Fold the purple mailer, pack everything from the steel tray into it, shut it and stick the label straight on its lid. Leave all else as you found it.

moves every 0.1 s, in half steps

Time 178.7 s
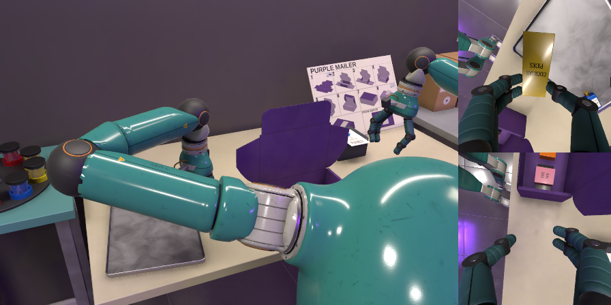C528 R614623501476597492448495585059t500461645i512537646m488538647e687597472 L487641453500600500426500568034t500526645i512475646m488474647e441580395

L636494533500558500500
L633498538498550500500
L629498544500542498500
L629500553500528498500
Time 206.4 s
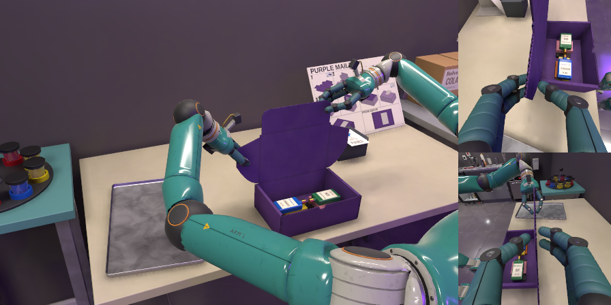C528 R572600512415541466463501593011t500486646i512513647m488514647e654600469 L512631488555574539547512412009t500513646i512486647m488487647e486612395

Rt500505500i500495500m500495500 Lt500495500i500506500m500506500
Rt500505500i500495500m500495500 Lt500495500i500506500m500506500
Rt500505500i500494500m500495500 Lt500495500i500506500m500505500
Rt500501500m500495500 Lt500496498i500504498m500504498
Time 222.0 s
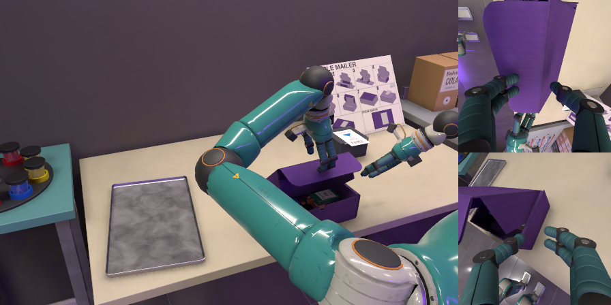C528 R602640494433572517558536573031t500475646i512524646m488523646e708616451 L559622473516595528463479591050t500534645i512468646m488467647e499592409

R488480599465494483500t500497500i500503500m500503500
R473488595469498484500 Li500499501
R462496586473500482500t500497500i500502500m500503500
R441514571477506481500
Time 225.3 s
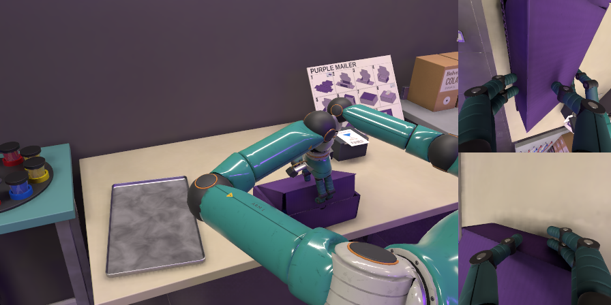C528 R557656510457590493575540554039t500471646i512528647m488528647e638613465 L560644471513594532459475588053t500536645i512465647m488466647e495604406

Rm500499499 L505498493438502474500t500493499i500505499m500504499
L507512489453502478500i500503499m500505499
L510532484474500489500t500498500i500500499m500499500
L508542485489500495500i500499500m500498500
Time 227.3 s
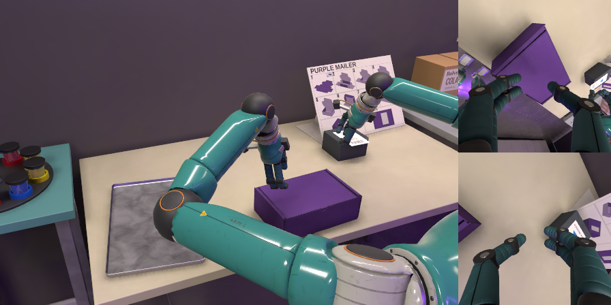C528 R595635537479585548520455587028t500477645i512523646m488523646e666599469 L535631469532589533526458587042t500530646i512471647m488471647e482603391

R612500549563446471500t500508497i500493498m500493498 L438492492537552505500t500497500i500503500m500503500
R614500549563446471500t500502500i500499500m500499500 L438494492537552505500t500495499i500504499m500505499
R607500544557450474500t500505499i500496500m500497500 L442496492535548505500t500500501i500501500m500501500
R566500527536470483500t500496501i500502501m500501501 L463498495523530503500t500501500
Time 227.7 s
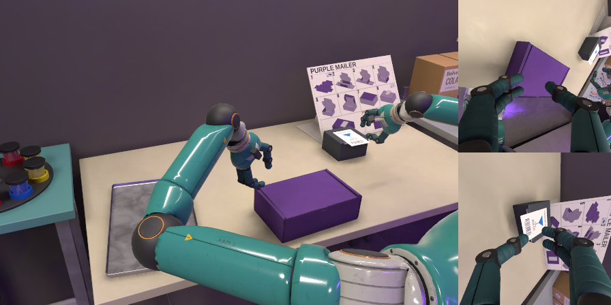C528 R619634547472563572479422560020t500482644i512519646m488520646e693600462 L523630467542581542555441559035t500526645i512474646m488475646e475607378

R521500509513490494500t500496501 L486500500508512501500
hold
hold
R500500500 L502500500
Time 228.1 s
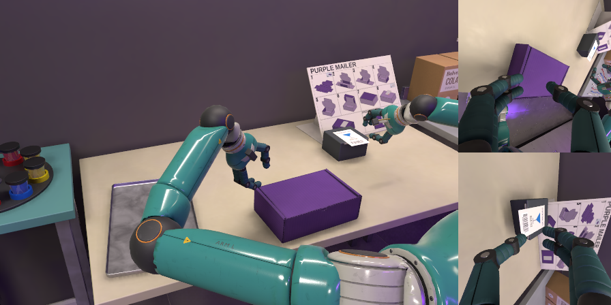C528 R619634548471561573477421557025t500478645i512521646m488520646e696600460 L522630468543580542556440557037t500527645i512474646m488474646e475607377

hold
L502500500
L502502500
hold
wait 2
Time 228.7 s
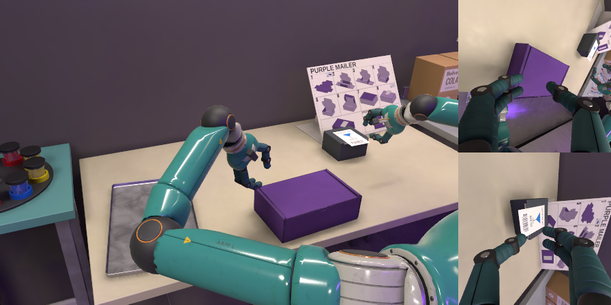C528 R619634548471561573478421557025t500478645i512521646m488520646e696600460 L523630467543580542556440557037t500527645i512474646m488474646e475607377

R499532506513500504500e506516497
R498562512523500509500 Le497490496
R496576513528500512500
R494568515528500512500
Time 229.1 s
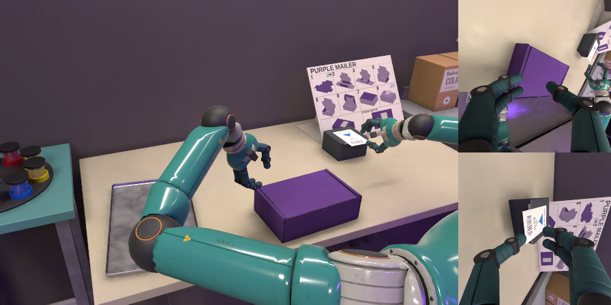C528 R618644550468549581482413546025t500478645i512521646m488521646e697607459 L523630467543580542556440557037t500527645i512474646m488474646e474606376

R491554519523500509500t500503499i500498499m500498499
R490532528517500508500t500499500i500501500m500501500
R488518530511500505500t500503499i500498500m500498500
R490510528508500503500t500506498i500495499m500496499
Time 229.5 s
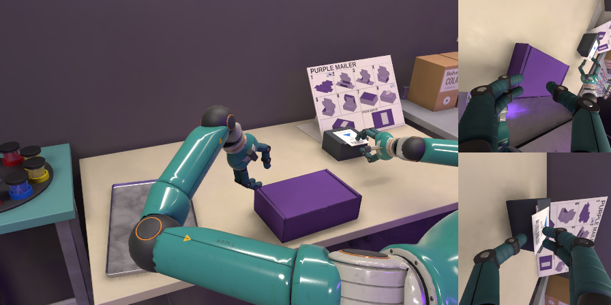C528 R616652556466537587487407534024t500479645i512520646m488520646e694619459 L523630467543580542556440557037t500527645i512474646m488474646e474606376

R494502517t500511497i500492498m500492498
R499502504i500493498m500493498
Rt500495502i500504501m500504501
Rt500497503i500501502m500501502
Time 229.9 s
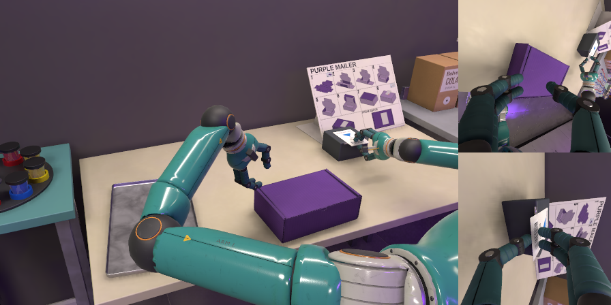C528 R615652558466534587487406532010t500487643i512514645m488514644e692621459 L523630467543580542556440557037t500527645i512474646m488474646e474606376

Rt500499503i500499502m500500502
Ri500497501
Rt500504500i500495500m500496500
Rt500505500i500495500m500495500
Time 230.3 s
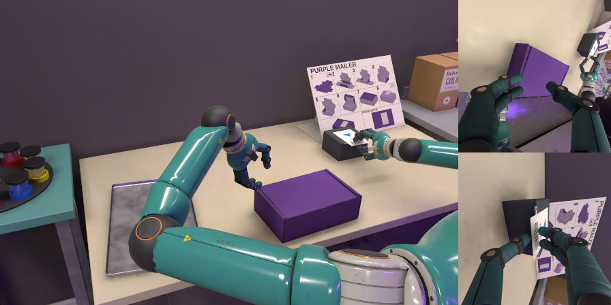C528 R615652558466534587487406532010t500486646i512513647m488514646e692621459 L523630467543580542556440557037t500527645i512474646m488474646e474606376

Rt500505500i500495500
Rt500505500i500495500m500495500
Rt500505500i500495500m500495500
Rt500504500i500495500m500495500
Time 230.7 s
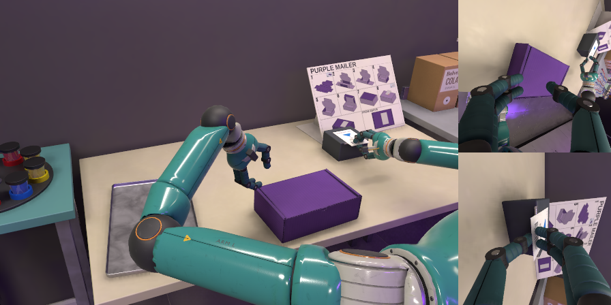C528 R615652558466534587487406532000t500492646i512509647m488509647e692621459 L523630467543580542556440557037t500527645i512474646m488474646e474606376

Rt500501500i500499500m500498500
Rt500507496i500495497m500496498
Rt500513493i500490495m500492496
Rt500517491i500487493m500489494
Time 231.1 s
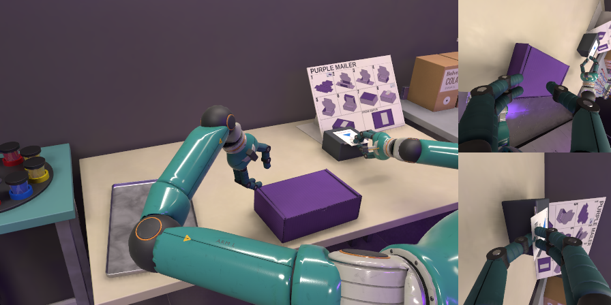C528 R615652558466534587488406532000t500493645i512508647m488508647e692621459 L523630467543580542556440557037t500527645i512474646m488474646e474606376

R500498500t500515492i500487494m500488494
R503488494i500487494
R506476487
R509464479i500487494
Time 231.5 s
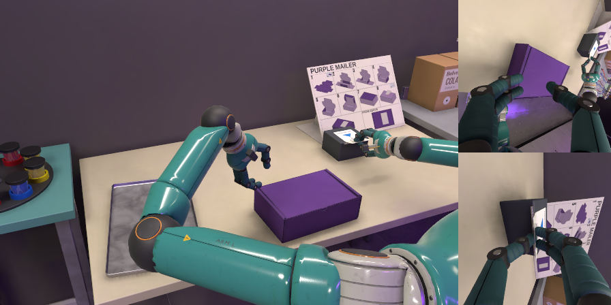C528 R616650557466534587488406532000t500495644i512507646m488507646e694619459 L523630468543580542556440557037t500527645i512474646m488474646e474606376

R511454474 L502498498
R510448472
R511442466498500498500e531450492
R510434454496500499500
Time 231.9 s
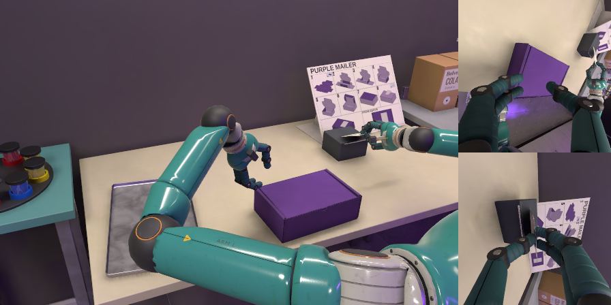C528 R618639550466535587487406533000t500495644i512507646m488507646e700612457 L523630467543580542556440557037t500527645i512474646m488474646e474606376

R502432443496500499500
R476452427496498499500
R450472414496498499500
R432488406e476504515
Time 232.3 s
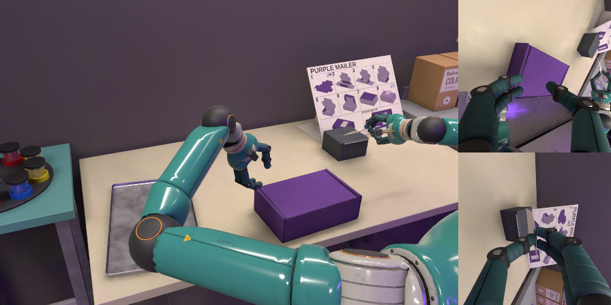C528 R614628535466538586486407535000t500495644i512507646m488507646e703605456 L523630467543580542556440557037t500527645i512474646m488474646e474606376

R426492403498498500500
R424496404500496500500
R424496406
R424498406498498498500e428522530
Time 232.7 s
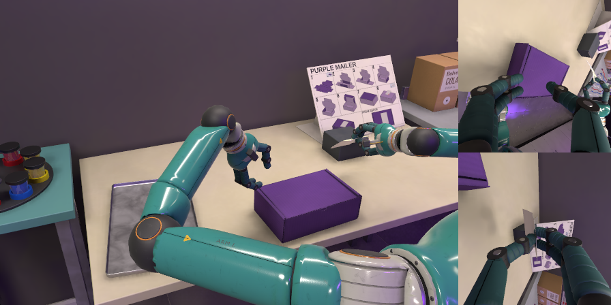C528 R597627514464538585485408535000t500495644i512507646m488507646e693610461 L523630467543580542556440557037t500527645i512474646m488474646e474606376

R424498404498498498500e417520530
R424496404e407520527
R424498404498498500500t500512494i500486494
R424498406498496498500
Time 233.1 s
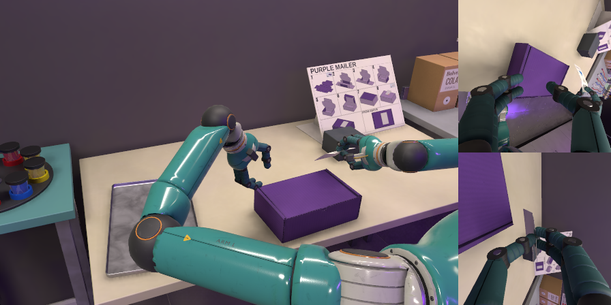C528 R581627493463539584484408536000t500495644i512507646m488507646e673614467 L523630467543580542556440557037t500527645i512474646m488474646e474606376

R426498403
R426496403500498500500e376512497
R431498411500498500500e383504490
R456498446
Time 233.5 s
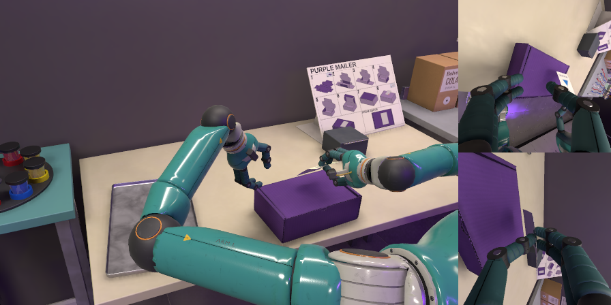C528 R565626472461540583483408536000t500495644i512507647m488507646e647617466 L523630467543580542556440557037t500527645i512474646m488474646e474606376

hold
R500500500
hold
hold
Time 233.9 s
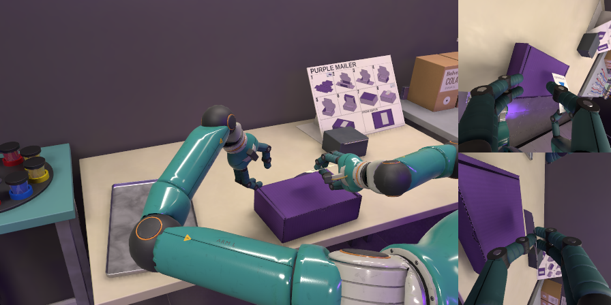C528 R563626470461540583483408536000t500495644i512507647m488507646e644618466 L523630467543580542556440557037t500527645i512474646m488474646e474606376

hold
hold
R498500500
hold
